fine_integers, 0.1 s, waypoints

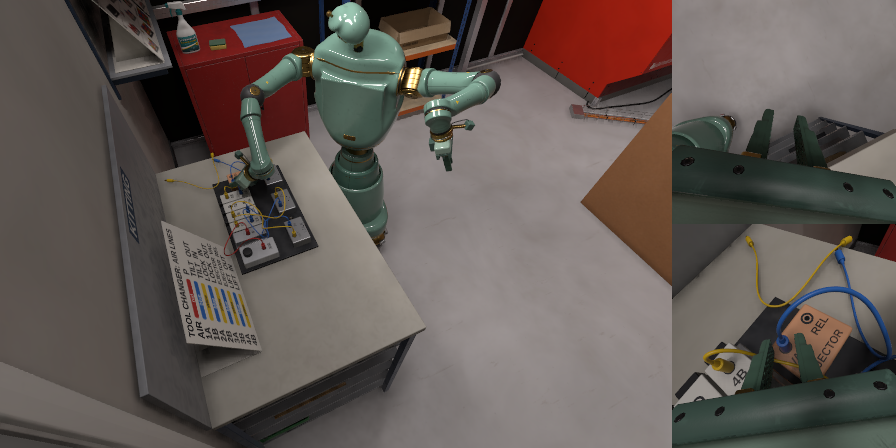R 594 -356 914, -2 -75 -67, -100 1 1, 26. L 455 448 1148, -5 39 -92, 99 11 0, 26. Base. Camera 1438 386 2020, -56 -20 -80, -33 94 0
59440,-35594,91425,17123,-17247,7563,2633,45488,44767,114764,-18842,-20948,-3767,2597,0,0,0

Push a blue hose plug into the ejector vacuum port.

59273,-35122,91925,17073,-17422,7553,2642,45547,44722,114688,-18885,-21009,-3697,2597,65,25,-10
